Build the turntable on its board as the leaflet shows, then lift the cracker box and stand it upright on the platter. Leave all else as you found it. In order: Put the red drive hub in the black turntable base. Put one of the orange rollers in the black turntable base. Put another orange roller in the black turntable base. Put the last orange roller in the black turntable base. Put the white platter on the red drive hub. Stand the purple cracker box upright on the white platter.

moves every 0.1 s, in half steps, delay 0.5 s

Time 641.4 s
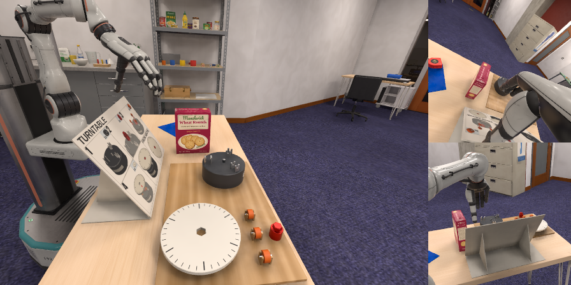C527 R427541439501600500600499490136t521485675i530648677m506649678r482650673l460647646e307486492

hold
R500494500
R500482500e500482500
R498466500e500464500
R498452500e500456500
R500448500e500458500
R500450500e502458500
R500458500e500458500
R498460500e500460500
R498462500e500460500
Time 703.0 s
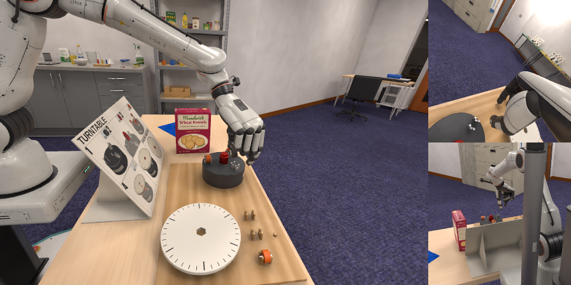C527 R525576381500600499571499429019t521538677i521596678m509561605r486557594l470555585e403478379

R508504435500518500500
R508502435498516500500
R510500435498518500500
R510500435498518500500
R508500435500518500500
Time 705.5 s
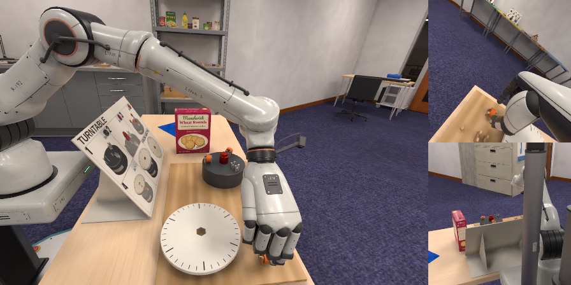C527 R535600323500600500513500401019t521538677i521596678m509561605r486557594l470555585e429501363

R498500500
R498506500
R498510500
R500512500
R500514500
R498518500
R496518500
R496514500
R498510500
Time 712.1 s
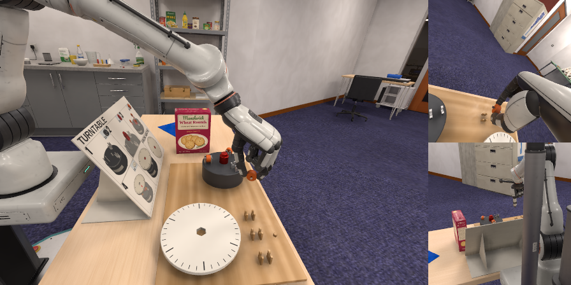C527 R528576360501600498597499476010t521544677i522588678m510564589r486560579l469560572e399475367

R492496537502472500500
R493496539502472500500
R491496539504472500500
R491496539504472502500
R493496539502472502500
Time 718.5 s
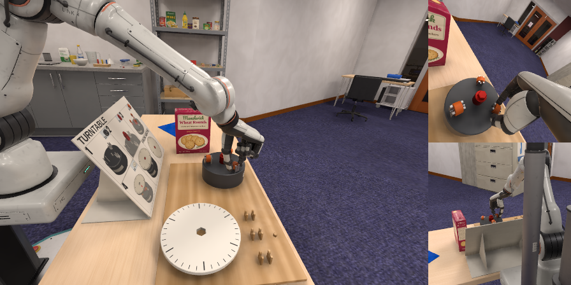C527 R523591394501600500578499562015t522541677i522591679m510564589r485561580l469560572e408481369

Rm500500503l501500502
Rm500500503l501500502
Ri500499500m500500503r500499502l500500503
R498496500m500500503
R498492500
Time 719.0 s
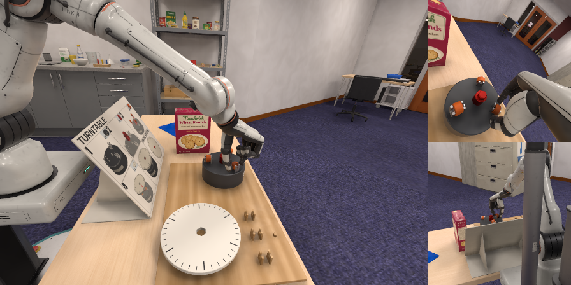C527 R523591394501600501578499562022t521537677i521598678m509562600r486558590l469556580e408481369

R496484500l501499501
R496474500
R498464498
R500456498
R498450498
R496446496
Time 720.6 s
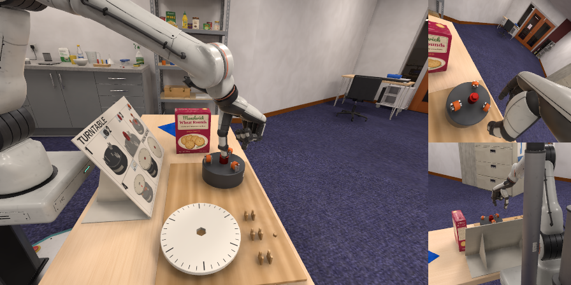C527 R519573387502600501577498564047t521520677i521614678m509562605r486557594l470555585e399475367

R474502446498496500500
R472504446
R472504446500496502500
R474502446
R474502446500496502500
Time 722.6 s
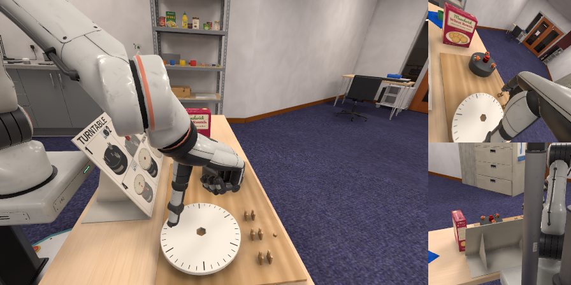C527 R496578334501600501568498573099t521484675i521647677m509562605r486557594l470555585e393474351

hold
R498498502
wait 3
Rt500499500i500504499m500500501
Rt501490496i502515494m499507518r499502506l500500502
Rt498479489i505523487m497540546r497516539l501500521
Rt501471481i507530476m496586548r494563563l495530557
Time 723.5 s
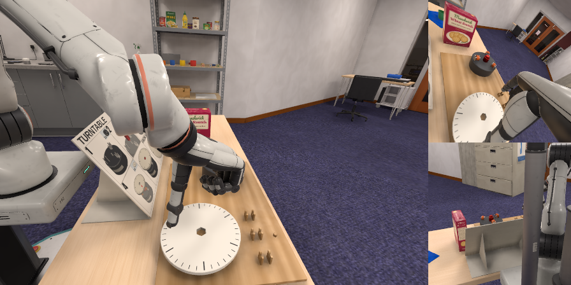C527 R496577334501600500568499573099t521484675i521647677m509562605r486557594l470555585e393474351

Rt501474480i506522480m498609523r494613544l488591553
Rt501484485i504512487m500582497r497612507l484620508
Rt496493492i502506492m501540489r502568484l489587479
Rt499497497m500513494r503522488l499534476
Rt500499499i500502497r502505496l501510488
Rt502500500i499499502m500500499
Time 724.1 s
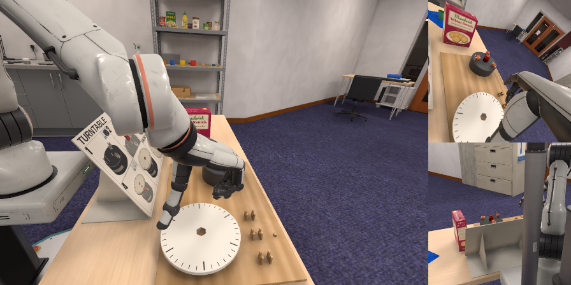C527 R496577334501600500568499573136t521458661i527675659m505622659r481593651l468567630e393474351

Rt501507507i497491511m500473509r500488507l500502498
Rt503517516i494483519m500421505r499437516l501476520
Rt501528521i493473522m502393479r501389488l508416529
Rt501528517i495475517m503413452r503393449l513385488
Rt503519510i498480510r505439438l512410445
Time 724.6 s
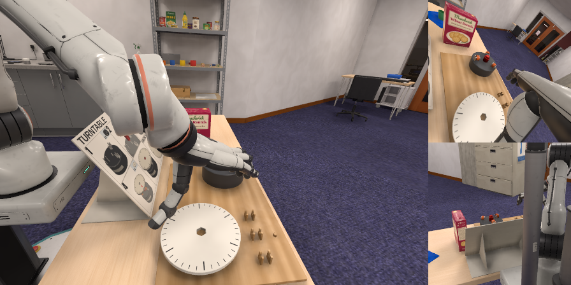C527 R496577334501600500568499573136t521447650i530685647m505685649r482685643l456677619e393474351

Rt501510505i499489505r502482461l506462446
Rt498504502m501497491r501497487l501496474
Rm501498494l501500496
Rl501500497
R498500500t499510502i500490502m500499499r500500499l501500496
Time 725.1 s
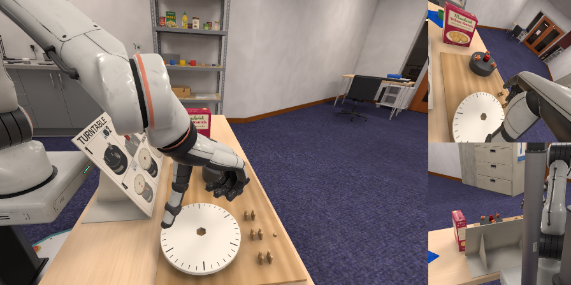C527 R496577334501600500568499573113t523478673i522656673m508569621r484564618l467572631e393474351

R496502500t500516502i500489502
R494504498500502500500t500516501i500488501
R490506495502504498500t500511500i500489500
R487508493502504498500t500510500i500489500
R483514491502506498500t500506500i500491500
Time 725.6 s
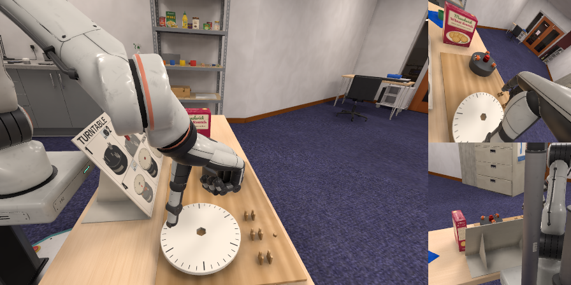C527 R496577334501600500568499573099t521484675i521648676m509562605r486557594l470555588e393474351

R481516489502506498500t500505500i500496500
R479520487502508498500t500501500i500499500l500500499
R479520485502508498500t500505500i500496500m500500498r500500498l500500498
R479520485502508498500t500501500i500499500m499500500r500500501l500500499
R477522487502508498500t500503500i500497500m500500499r500501500
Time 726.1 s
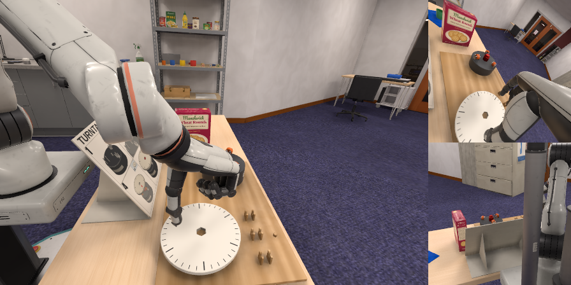C527 R494580333502600501570498571067t522506677i521627678m509562606r486557594l470556585e392474351

R479522485500508498500t500499500i500501500m500500501r500500501
R481522485500508498500
R483522489502506498500
R485524491502504500500
R489526493500504500500
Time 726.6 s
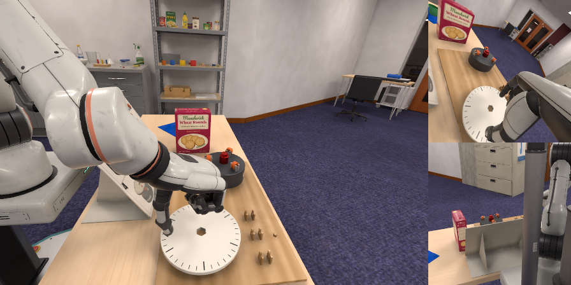C527 R489585329504600503575494566060t522511677i522622678m508562605r486557593l469556584e389473350

R494526496
R496524500500502500500
R498524500
R498520500
R498514500
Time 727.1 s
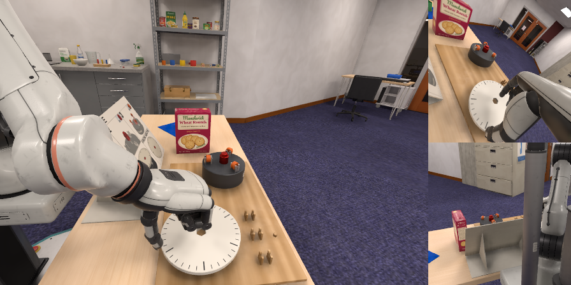C527 R485592326506600505579493561061t522510677i521623678m509562605r486557594l469556584e389473348

R498506500
R498502500
hold
hold
R500500500
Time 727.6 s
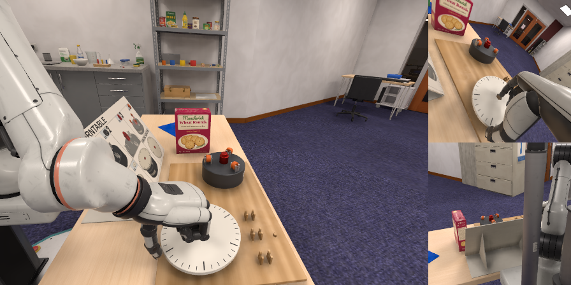C527 R484599325506600504580493560061t522510677i521623678m509562605r486557594l469556584e391475346

R500502500
R502502500
R502504502
R500506502
R498506502
R498504500
R498504500
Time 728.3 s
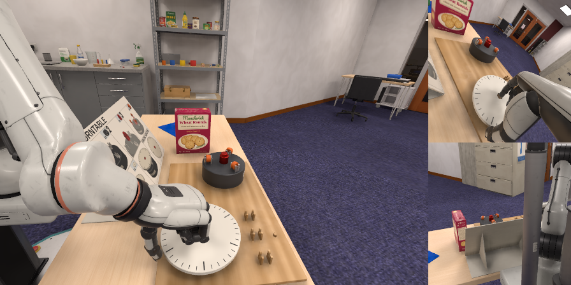C527 R484600325506600504580493560061t522510677i521623678m509562605r486557594l469556584e392475346

R498504500
hold
R498502500
hold
hold
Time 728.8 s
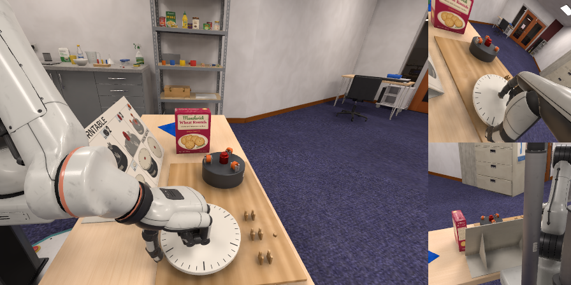C527 R485602325506600504580493560061t522510677i521623678m509562605r486557594l469556584e393476345

R500500502
R500502502
hold
R498502500
hold
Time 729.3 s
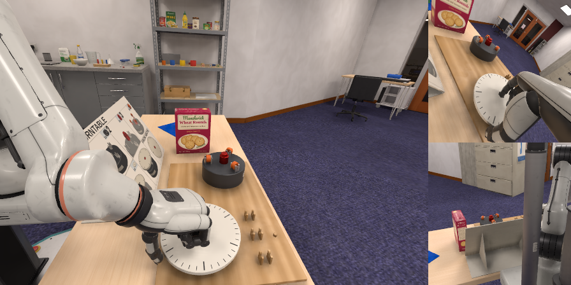C527 R485603325506600504580493560061t522510677i521623678m509562605r486557594l469556584e393476345

R498502500
hold
R498502500
hold
hold
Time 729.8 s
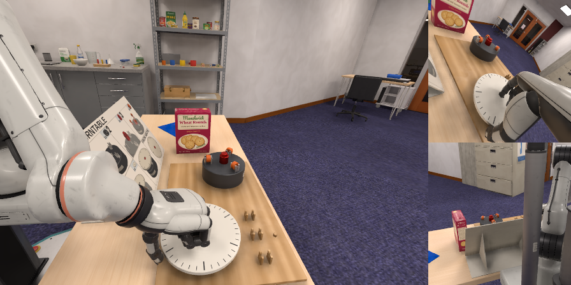C527 R485603325506600504580492560061t522510677i522623678m509562605r486557594l469556584e393476344

Rt500503500i500497500
Rt500504500i500496500
Rt500504500
Rt500504500i500495500
Rt500499500
Ri500495500
Ri500495500
Ri500495500
Rt500501500i500498500
Rt500509500i501490500m500500497r500501498l501500498
Rt500517499i501483499m500499495r500500496l501501496
Rt501520499i502478499r500500496
Rm500500495r500500496l501501496
Rt501520498i502477498m500500495r500500496l501501497
Rr500501496l501501497
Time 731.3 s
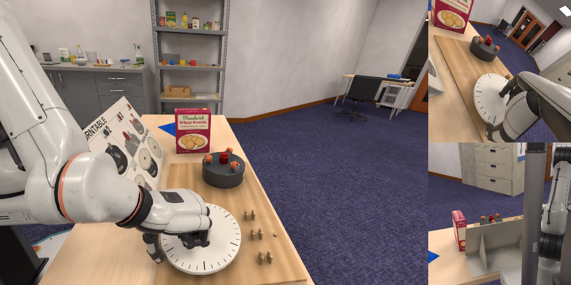C527 R485603326506600505580492560058t522512677i521621678m509562605r486557593l469556584e393476344

Rm500500496r500501496l500501497
Rm500500496r500501496l500501497
hold
Rm500501496r499501496l500501497
hold
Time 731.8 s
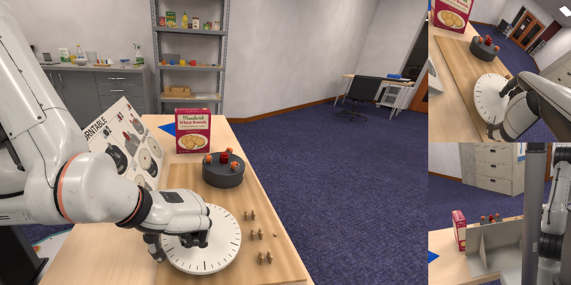C527 R485603325507600505580492560053t521516677i521620678m509561597r486557587l470557578e393476344

hold
R498500500m500502498r500502499l500500499
R498498500
R498496500
R498492500
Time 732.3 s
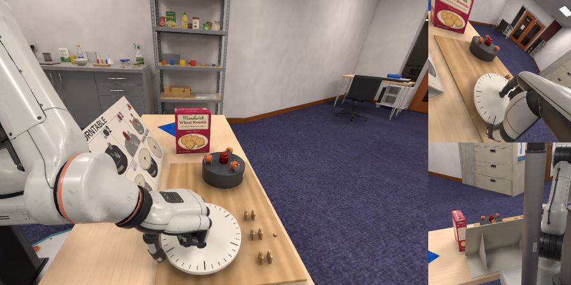C527 R485603325507600505580492560054t522516677i521619678m509562591r486558581l469559574e393476344

R498490502
R498490502
hold
hold
hold
hold
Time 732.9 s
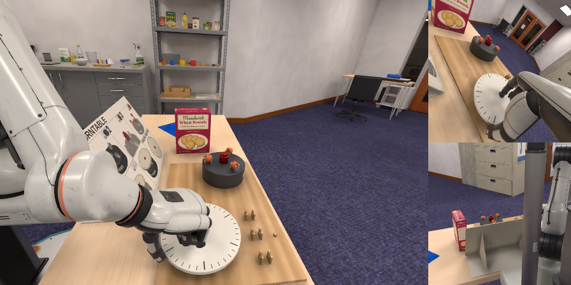C527 R485603325506600504580493560055t522516677i522619678m509564589r486560580l469559572e393476345

Rt501521498i501481499r499501499
hold
hold
R500502500
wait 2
R498500500
Rt502518499i502483499
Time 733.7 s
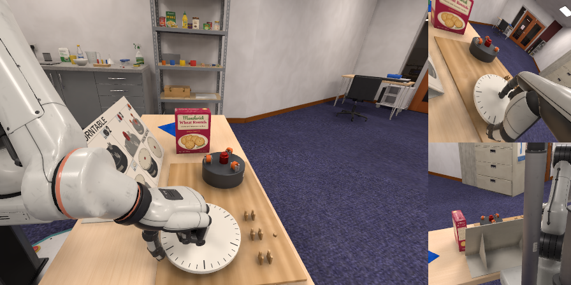C527 R485602326507600505580492560053t522516677i521617678m509564589r485561579l469559572e392476345

Rt501516499i501484499
R500502502496500504500t501515499i501485499
Ri501486499
Rt501514499i501487499
R500502500496500504500
Rt501514499i501488500
R498504502496500504500
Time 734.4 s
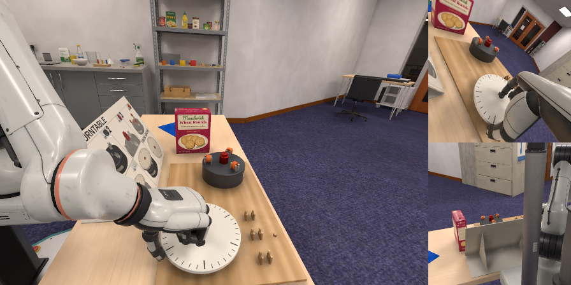C527 R485602326507600505580492560054t522516677i521617678m509564589r485561579l469559572e393476345

R498506502496500506500
Rt501513499
R500502502496500504500t500513499i501489499
R498502502496500504500t500507500i500494500m500499501r500500501l501500501
R498502502496500504500i500495500m500499504r500499503l501499503
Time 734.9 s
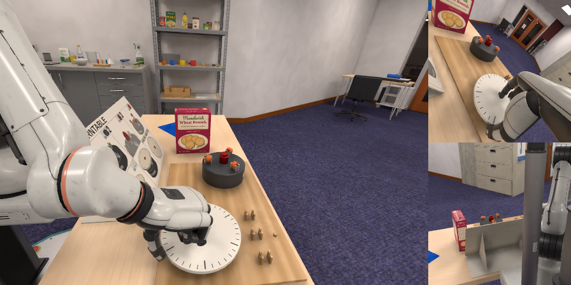C527 R485602325506600504580493560054t522515677i521617678m509564589r485561579l469559572e393476345

R500504500496500504500t500506499m500499505r500499504l501498504
Rm500499505r500499504
R498504500
hold
R500500500500500500500m500500502r500500501l501500501
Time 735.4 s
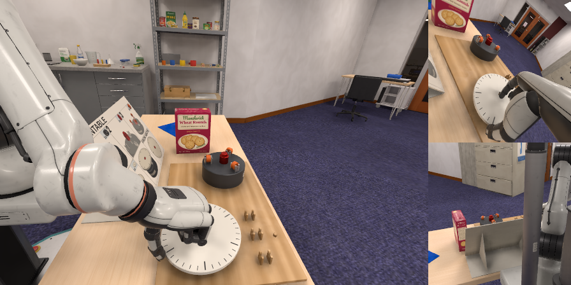C527 R485602326504600502580496560054t522515677i521617678m509564589r485560580l469559573e393476345

hold
Rl501500501
hold
R498498500500500500500
hold
R500500500
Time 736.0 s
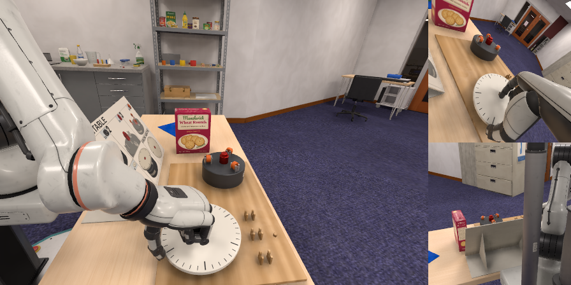C527 R485602326503600502580496560053t522515676i521617678m509562595r486559585l469557577e393476346

hold
R498498500
hold
Rt499508500i501493500
hold
Rt499506500i500494500
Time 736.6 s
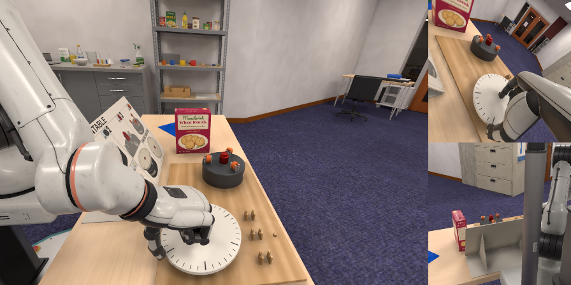C527 R485602326503600502579496561053t522516676i521617678m509562597r486559585l469557578e393476346

Rt500502500i500498500
Rt500499500i500501500
Rt500498500i500502500
Rt500498500i500502500
Rt500497500i500503500
Rt500494500i500505500m500500501r500500501l500500501
Rt500496500i500505500m500499505r500498504l500500502
Ri500502500m500499506r500497505
Rm500500506r500498505l500500502
Rm500500504r500500503l500500502
Rr500500503l501500502
Rr500500502l501500502
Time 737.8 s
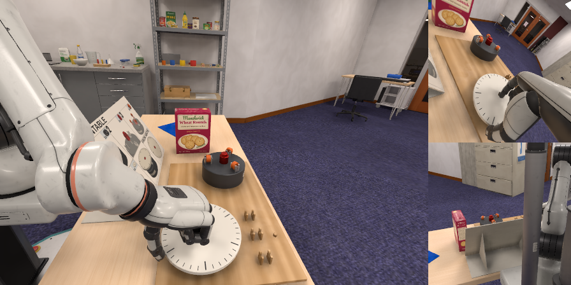C527 R485602325503600502580496560058t522512676i521621678m509562597r486559586l469557578e393476346

Rr500500502l501500502
Rl500499502
hold
R498504500l501499501
R496508500498502502500l501499501
R496506500500502500500
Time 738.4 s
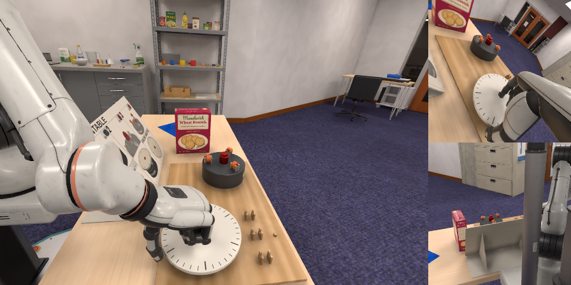C527 R485602325503600502580496560061t522510676i521623678m509561605r486557593l469557582e393476346

R498504500502500496500
R498506500504498496500
R498506500504498496500
R496508498504500494500
R496510498504500494500
R496510500504500496500
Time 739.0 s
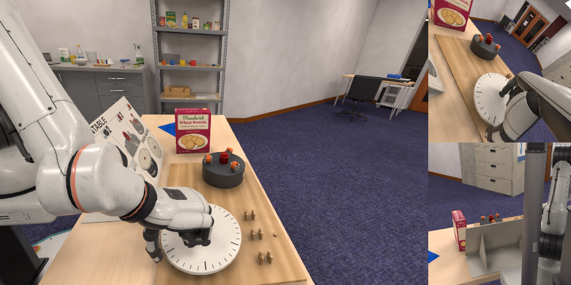C527 R485603325503600502580496560061t522510676i521623678m509561605r486557594l470555584e393476345

R498508500502500498500i501500500
R498508502
R498506502500500500500
hold
hold
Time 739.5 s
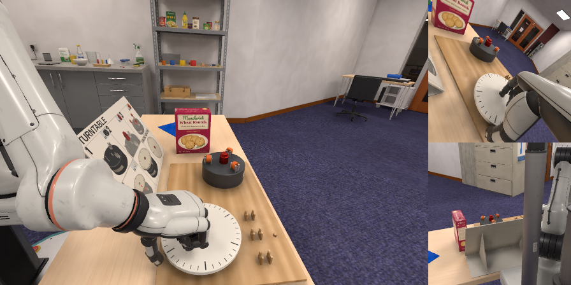C527 R485604325510599507579488560061t522510676i521623678m509561605r486557594l470555584e394477343

Rt500503500i500499500
Rt500506500
hold
Rt500505500
Rt499500500i500498500
